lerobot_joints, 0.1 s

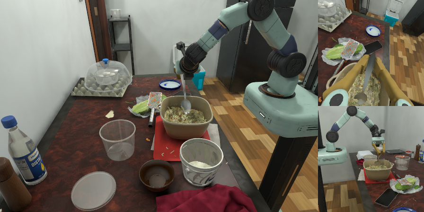R joints 1 33 104 -61 62 -51, 364 -177 966, 0 -78 -63, -100 0 0, 11. Torso joints 708. Camera 534 583 1281, -8 -85 -51, -100 10 -1
{"j1.pos": 0.5, "j2.pos": 33.0, "j3.pos": 103.9, "j4.pos": -61.3, "j5.pos": 62.3, "j6.pos": -50.6, "grip.pos": 11, "t1.pos": 707.8}

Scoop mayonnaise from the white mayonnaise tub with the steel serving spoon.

{"j1.pos": -7.4, "j2.pos": 35.4, "j3.pos": 101.1, "j4.pos": -61.7, "j5.pos": 73.4, "j6.pos": -46.5, "grip.pos": 0, "t1.pos": 707.8}
